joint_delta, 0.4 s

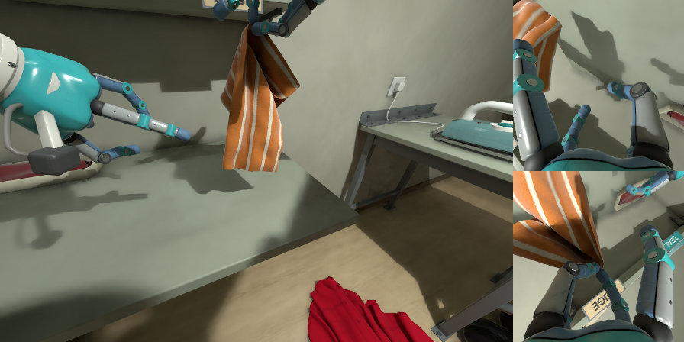R joints 76 72 -58 131 61 -50 49, 481 -130 1070, 63 54 -56, 43 36 83, 0, tips 0 -7 121, 76 0 122, 0 4 119, -76 0 122. L joints 48 40 -47 128 32 -76 45, 464 69 928, 62 -45 -64, -52 38 -76, 40, tips 0 27 123, 96 0 109, 0 -26 123, -93 0 111. Torso joints 404. Base. Head -18 32. Camera 162 -28 1017, 81 -26 -53, -31 -95 0

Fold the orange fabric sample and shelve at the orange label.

R502500500497505500497500t500523481i501500499m500472475r500500500 L501500501501502498500501t500500500i501500500m500500500r498500497 B500500500 E500499
